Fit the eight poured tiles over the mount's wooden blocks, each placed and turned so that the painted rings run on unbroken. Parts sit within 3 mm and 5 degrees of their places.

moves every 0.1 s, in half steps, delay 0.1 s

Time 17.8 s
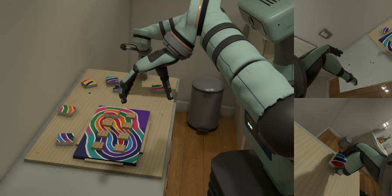C527 R508664636499600500528500596044t513512605i517568605m503568605e571595604 L507593433500600500599500514081t513510603i518411604m503410605e559570369

Rt500509499i500493499m500495499
R502490492500502500500t500507500i500495500m500496500
R502478480500506500500t500512499i500493500m500495500
R499472452500516500500t501520497i500488499m500493499
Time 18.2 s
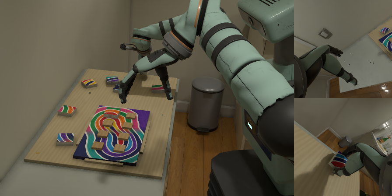C527 R507663635500600500528500596046t513510605i518568605m504568605e571595604 L507593433500600500599500514081t513510603i518411604m503410605e559570369

R492472414500528500500t502530493i500482497m500490498
R488480386498536498500t502532492i499481496m500489497
R488490370498540498500t502530492
R486494362500544498500t502527494i499483497e426500477
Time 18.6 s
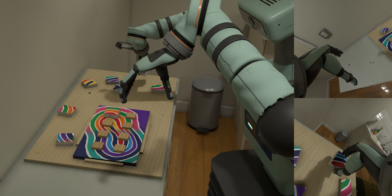C527 R506659618500600500546500589044t513511605i518567606m503568606e567594603 L507593433500600500599500514081t513510603i518411604m503410605e559570369

R484494362500544500500t502524495i500484497m500490498e417496469
R484494362498544500500t502521496i500487498m501492498
R488496362498546498500t501518497i500489498m501493498
R488498362498546498500t501515498i500491499m500494499
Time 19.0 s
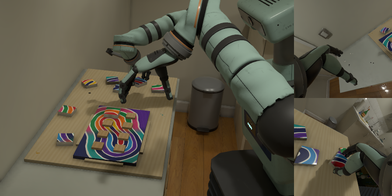C527 R502658588499600500572500569044t513511605i517567605m503568605e551594598 L507593433500600500599500514081t513510603i518411604m503410605e559570370

R486498362498544500500t500514498i500492499
R484500364498544500500
R482502366498544498500t501519497i500489499m500493499
R484504366498544500500t501523496i500486498m501491498
